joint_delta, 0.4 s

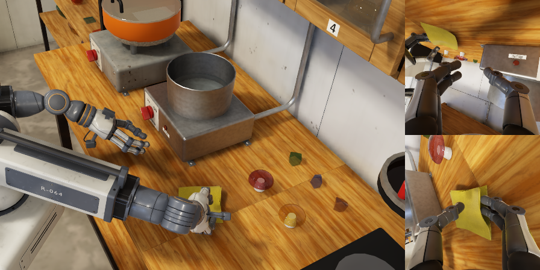R joints 87 79 9 46 -72 74, 242 -624 38, 69 -13 -71, -72 -18 -67, 28, tips 0 -23 145, 12 22 147, -12 22 147. L joints -56 83 26 34 -30 -118, 356 -400 118, 23 -83 -50, 91 37 -19, 40, tips 0 29 146, 12 -28 146, -12 -28 147. Torso joints 663. Camera -507 -753 967, 73 16 -66, 26 -96 6

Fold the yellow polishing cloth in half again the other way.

R501574496398453542500t500500500i500500500m500500500 L500500500500500500501t500500500i500500500m500500500
